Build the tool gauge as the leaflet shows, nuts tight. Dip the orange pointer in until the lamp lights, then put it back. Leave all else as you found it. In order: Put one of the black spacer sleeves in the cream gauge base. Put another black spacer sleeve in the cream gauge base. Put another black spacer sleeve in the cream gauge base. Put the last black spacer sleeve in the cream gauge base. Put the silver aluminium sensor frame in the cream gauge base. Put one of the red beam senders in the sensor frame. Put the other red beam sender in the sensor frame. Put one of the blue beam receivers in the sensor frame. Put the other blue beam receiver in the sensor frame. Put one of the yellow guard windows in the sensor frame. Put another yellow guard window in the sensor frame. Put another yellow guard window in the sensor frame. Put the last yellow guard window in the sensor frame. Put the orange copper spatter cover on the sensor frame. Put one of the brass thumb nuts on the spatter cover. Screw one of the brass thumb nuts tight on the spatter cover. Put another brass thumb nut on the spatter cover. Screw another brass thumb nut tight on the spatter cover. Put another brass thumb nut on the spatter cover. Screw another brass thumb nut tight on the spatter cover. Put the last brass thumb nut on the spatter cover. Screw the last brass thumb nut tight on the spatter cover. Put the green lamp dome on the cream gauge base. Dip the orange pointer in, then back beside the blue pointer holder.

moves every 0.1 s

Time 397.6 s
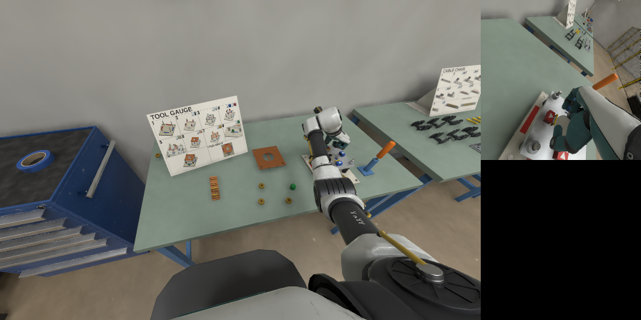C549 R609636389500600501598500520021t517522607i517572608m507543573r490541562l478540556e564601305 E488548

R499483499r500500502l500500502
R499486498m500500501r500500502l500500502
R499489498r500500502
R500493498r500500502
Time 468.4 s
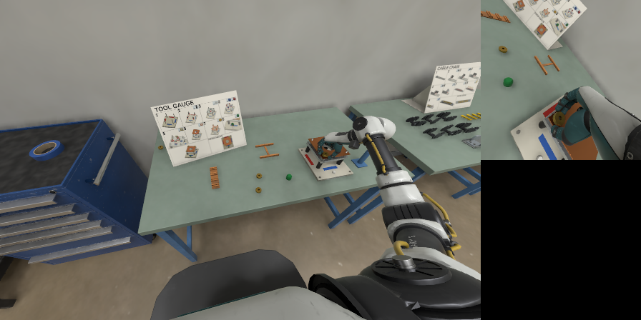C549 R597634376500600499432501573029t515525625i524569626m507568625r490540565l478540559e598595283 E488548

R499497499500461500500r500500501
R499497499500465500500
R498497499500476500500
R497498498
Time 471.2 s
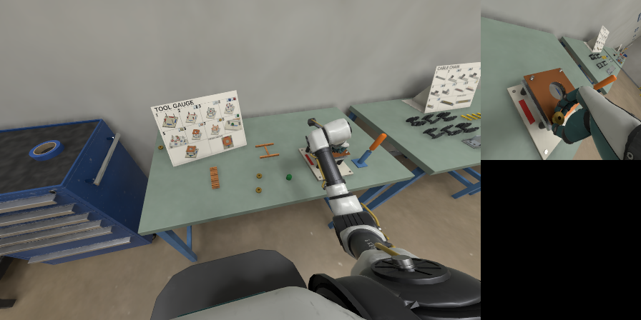C549 R598634376499600501577500564020t515529624i524564625m507564625r490542557l478542551e573614286 E488548

R499497499499560499500
R498497499499556499500
R498497499499536499500
hold
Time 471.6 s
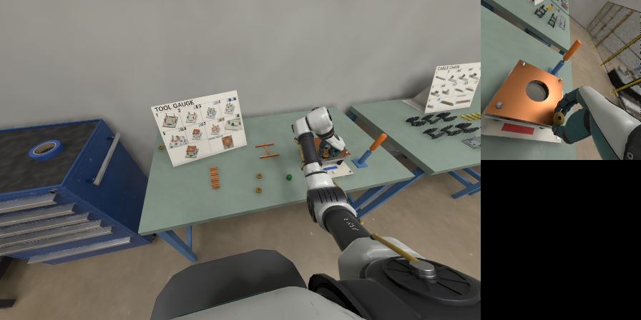C549 R598634376500600501599500487020t514529624i524563625m507564625r490542556l478542551e559607301 E488548

R498497498499503500500
hold
hold
R498497499
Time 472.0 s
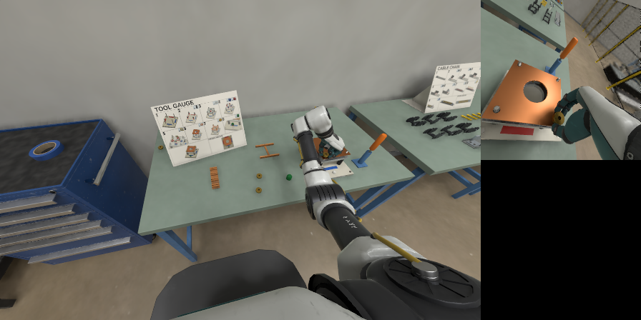C549 R598634376500600500599500485020t515529624i524563625m507563625r490542556l478542551e558606302 E488548

Rt502516496i498492498m499493498
R499497499500497500500t501505499i499497499m500497499
R499497499500491500500t500499500i500501500m500501500
R499498499500473500500t500497500i500503500m501503500
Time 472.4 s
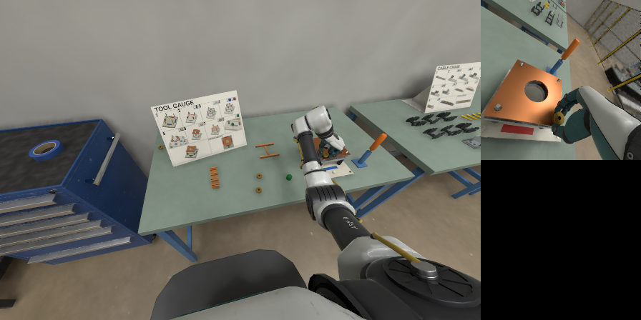C549 R598634376500600500599500490022t515528625i524565626m506565626r490542556l478542551e559607301 E488548

R499498499500454500500t500496500i500503500m500503500
R500498498500443500500
R500497498500441500500
R499498498500441500500t500500499m500501500r500500503l500499501
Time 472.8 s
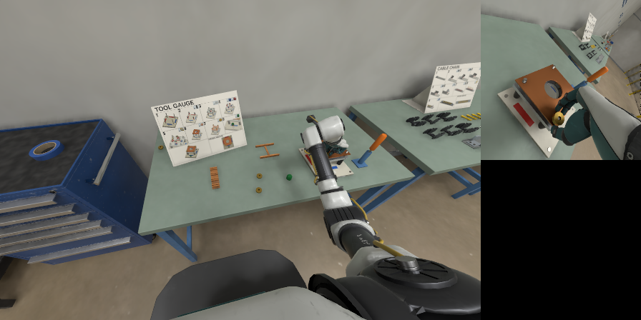C549 R598634376500600500582500558029t515524625i524568626m506567626r490542556l478542551e574614286 E488548

R498498499500441500500t500501500r500499504l501498505
R498498499500441501500r500500505l500499504
R499498499500444501500r500500504l500499503
R500498499501449501500r500500503l500500502
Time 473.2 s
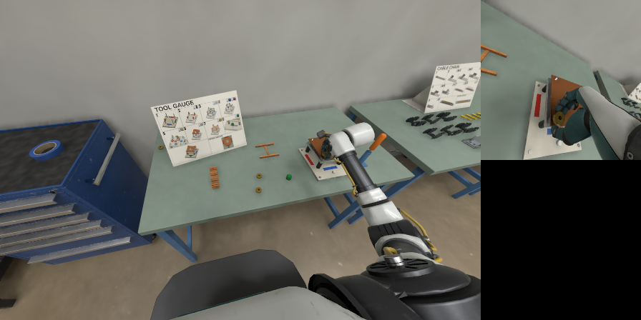C549 R597634376501600499513501599028t515525625i524568626m506568626r490542561l478540555e596605274 E488548

R500497500501453502500
R500498500500456501500r500500502l501500502
R500497500500457501500
R500498500500457501500r500500502l500500502
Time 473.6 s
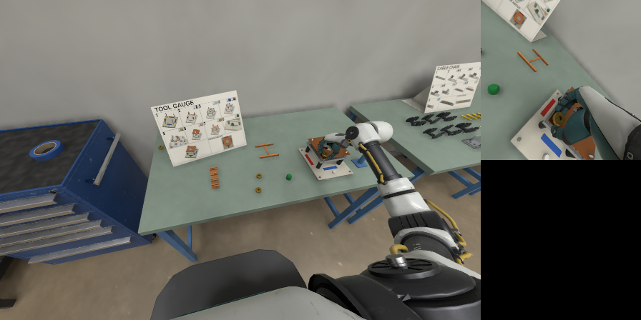C549 R597634376501600500452501588028t515525625i524568626m506568626r490542564l479539558e601596278 E488548

R500498500500457501500r500499501
R499498499500460500500r500499501l500500501
R499498499500462500500
R498497499500468500500r500499501
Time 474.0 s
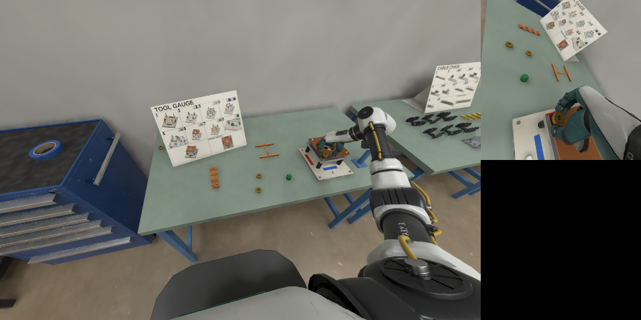C549 R598634376500600500412500548028t515525625i524568626m506568626r490541565l478539559e592592293 E488548

R497497498500481500500
hold
hold
hold
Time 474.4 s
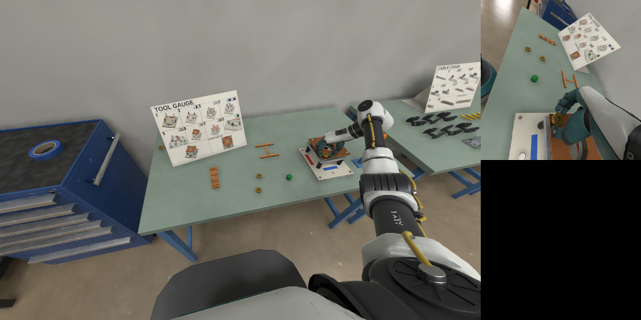C549 R597634376500600500405500533029t515524625i524568626m506568626r490540566l478539559e588588300 E488548

Rt500505500i500495500m500496500
R499498499500501500500t500506500i500494500m500494500
R499498499500502500500t500503500i500494500m500494500
Rt500503499i500498499m500499499
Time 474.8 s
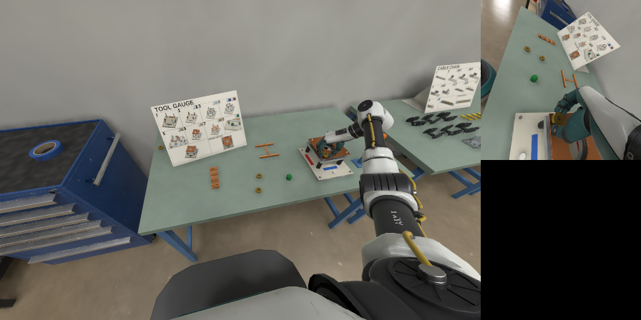C549 R597634376500600500406500534023t515526625i524564626m506564626r490540566l478539559e588588300 E488548

R499498498500503499500t500511497i499495498m500497498r500500499
R499498498500506499500t501519495i498492498m499493497r500500497l501500497
R500498499501519500500t502523493i498489497m499490496
R500498499501532500500r500500497
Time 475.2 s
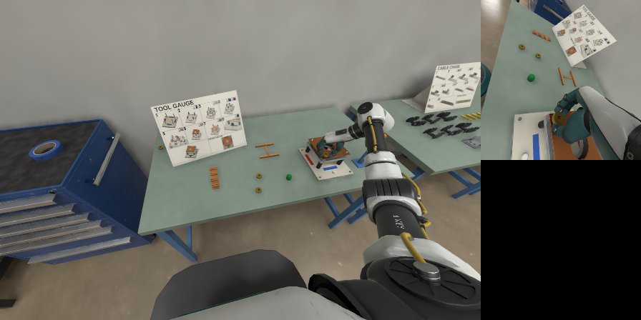C549 R598634376501600500409501541020t515528625i524563626m506563625r490540564l479539558e591591295 E488548

R499498498501539500500i498488496r500500497l501500498
R499498498500542500500r500500497l501500498
R499498499500543500500r500500497l500500498
R498498499501543500500
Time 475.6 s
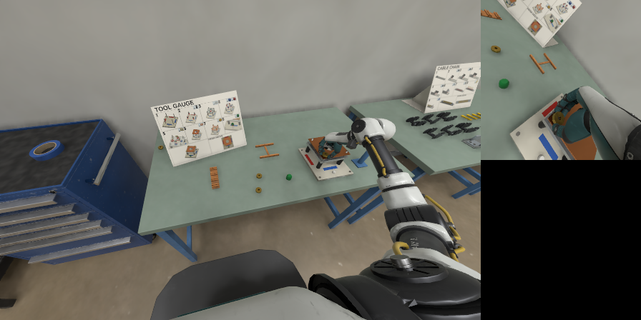C549 R598634376501600499450501586019t514529624i524563626m506563625r490540560l479540554e600596278 E488548

R498498499501543500500r500501497l500500498
R498498499501544500500
R499498499500548500500
R499498499500553500500t505521493r500501498l500501499
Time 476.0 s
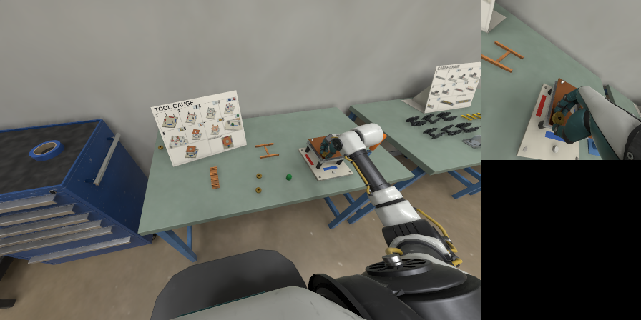C549 R597634376500600500509500600019t513529624i524563626m506564625r490541558l479540553e597603273 E488548

R499498500500557500500
R499498500500559500500
R499498499500560500500r499502499l500501499
R499498499499560499500
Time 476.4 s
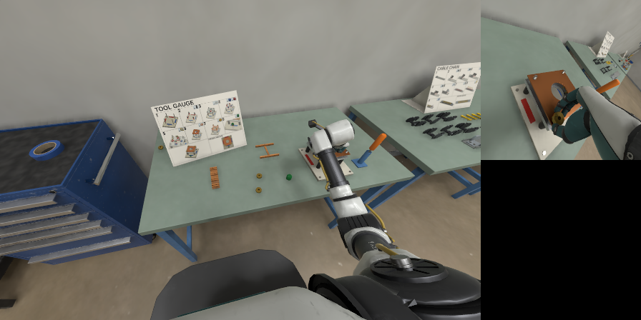C549 R598634376499600501579500561019t515529624i524563626m506563625r490542556l478541551e576614284 E488548

R499498499498559499500
R499498499499560500500
R498498499499546500500
R498497499499523499500
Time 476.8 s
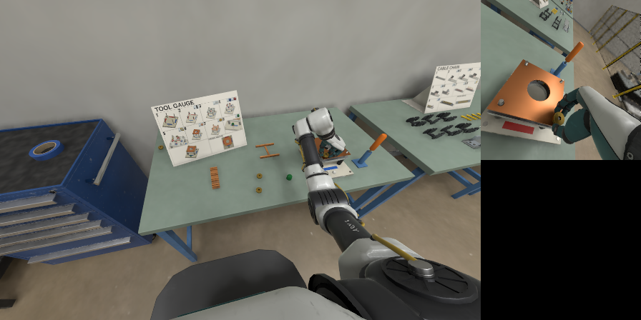C549 R598634376500600501600500490019t514529624i524563626m506563625r490543556l478541551e560607301 E488548

hold
hold
Rt505520494
R499498499499497501500t502510498i499495499m500496499
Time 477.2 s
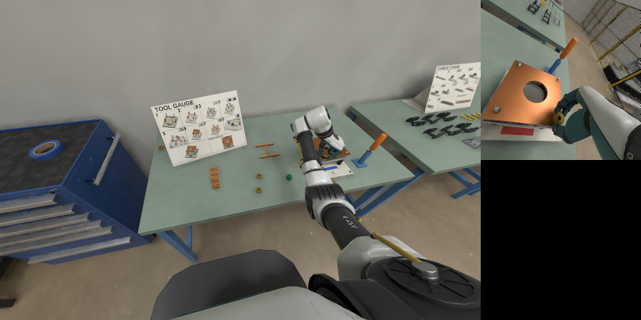C549 R598634376501600501599499484019t514529624i524563626m506563625r490543556l478541551e558606303 E488548

R499498499500491501500t499500500i500501500m500501500
R499498499500473500500t500498500i500502500m500502500
R499498499500454500500t500496500i500504500m500504500
R499498498500443500500
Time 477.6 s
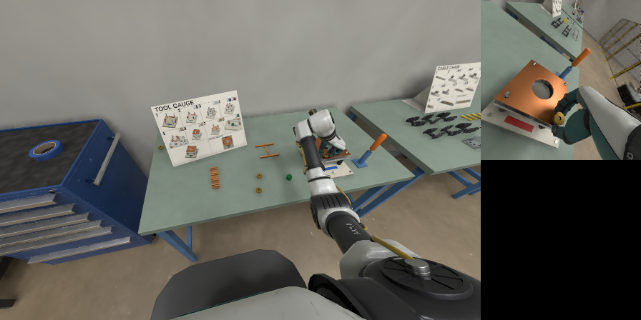C549 R598634376500600500598500519025t514526625i524566626m505566625r490543556l478541551e564611295 E488548

R499498498500441500500
R499498498500441500500t500500499i500502500r500499502l501498502
R499498499500440500500t501501500m501500500r500498506l501498505
R498498499500441501500t501501500r500499504l501498505
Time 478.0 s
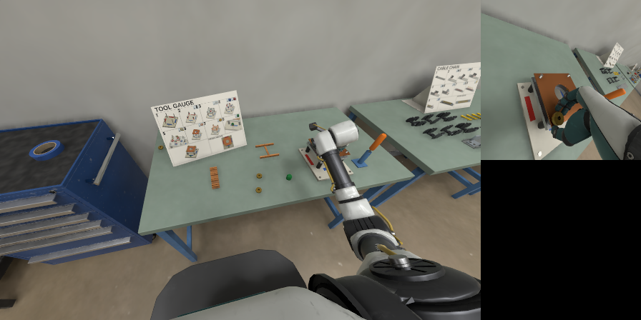C549 R598634376501600500552500585029t514525624i524569626m506568625r490541558l479540553e585611279 E488548

R498498499500443501500i499500500r500499503
R499498499500448501500r500498504l500500502
R499498499500453501500m500501500l500500502
R500498499500455501500
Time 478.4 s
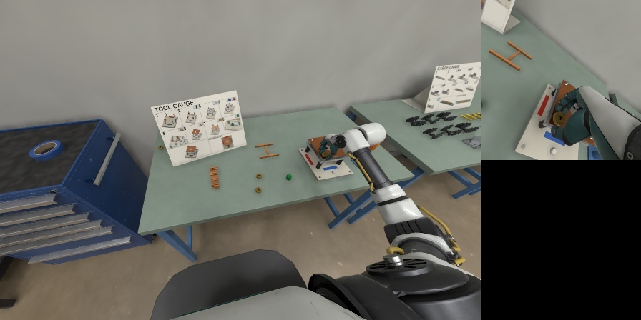C549 R597634376501600499480501598028t515525624i523569626m506568625r490539564l478539557e600599274 E488548

R501498500500457501500r500500502l500500502
R501498500500457501500r500501501
R499498500500457501500r500501501
R499497500500460501500r500501501
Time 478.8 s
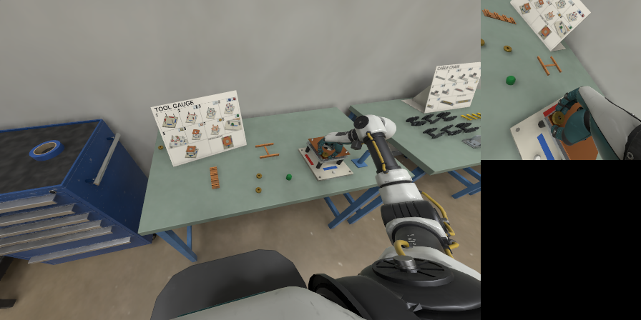C549 R598634376501600500428501569029t515525624i523569626m506569625r490540565l478539559e597594285 E488548

R498498499500462500500
R498498498500468500500
R497497498500481500500
hold
